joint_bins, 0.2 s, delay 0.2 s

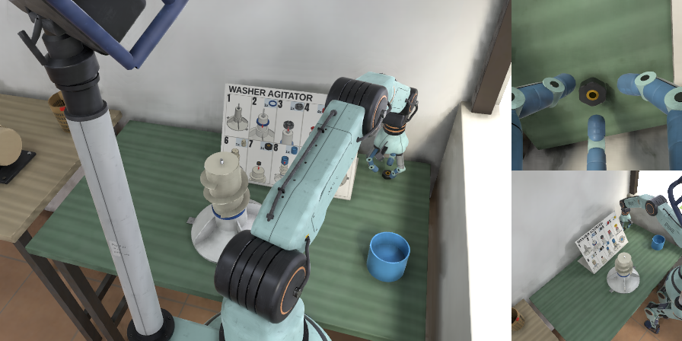R joints 15 61 56 2 55 -60, 618 -178 50, 0 0 -100, 72 69 0, 44, tips 0 -30 147, 26 15 147, -26 15 146. Torso joints 280. Base. Camera -386 -148 976, 67 26 -69, 30 -95 -7

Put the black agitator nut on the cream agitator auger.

128 132 123 128 129 98 79 128 128 128 128 128 128 128 128 128 128 128 128 128
